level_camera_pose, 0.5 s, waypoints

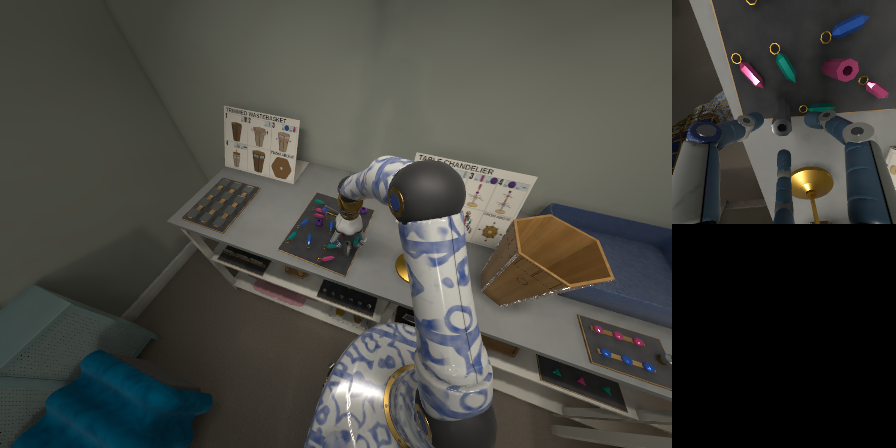R 43 679 454, 0 100 0, 85 0 52, 54, tips 0 -35 146, 30 17 147, -30 18 147. Base. Head 20 52. Camera 1609, 0 79 62, 100 0 0
R511670364500600500585500552054t500500500i500500500m500500500 B500500500 E500500

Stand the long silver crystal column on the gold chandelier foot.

R510681363500600500585500552046t500503501i497499500m502499500
